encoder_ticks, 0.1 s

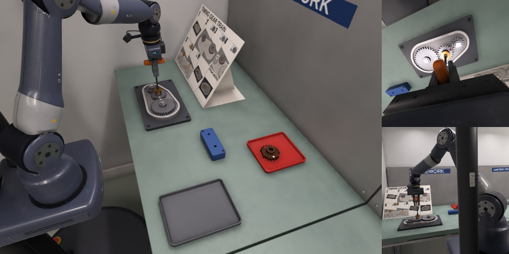R joints -40 37 72 0 71 -137, 447 322 143, 0 0 -100, 6 100 0, 17. Torso joints 491. Base. Camera 309 -533 664, 22 68 -69, 95 -33 -2
1597,2469,2867,2049,2857,492,17,491,0,0,2048

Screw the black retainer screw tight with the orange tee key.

1597,2472,2871,2049,2850,493,0,491,0,0,2048
